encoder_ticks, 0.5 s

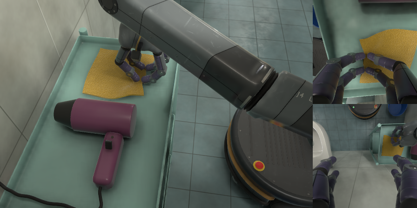R joints 110 13 -94 66 107 -98 -37, 731 -10 1100, 0 0 -100, 0 100 0, 151, tips 22 -87 176, 22 87 176, -22 87 176, -22 -87 176. L joints 48 43 -44 88 -122 99 26, 647 215 821, 6 0 -100, 100 -6 6, 4, tips 22 14 171, 22 -8 169, -22 -9 170, -22 11 170. Torso joints 571. Camera 538 698 1356, 9 -58 -81, -99 -15 -1
3294,2201,979,2797,3267,930,1627,151,22,-87,176,22,87,176,-22,87,176,-22,-87,176,2598,2539,1546,3053,663,3172,2342,4,22,14,171,22,-8,169,-22,-9,170,-22,11,170,571

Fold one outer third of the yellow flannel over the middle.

3294,2201,979,2797,3267,929,1626,151,22,-87,176,22,87,176,-22,87,176,-22,-87,176,2598,2538,1547,3051,658,3158,2338,0,22,5,169,22,2,167,-22,3,167,-22,-1,168,571
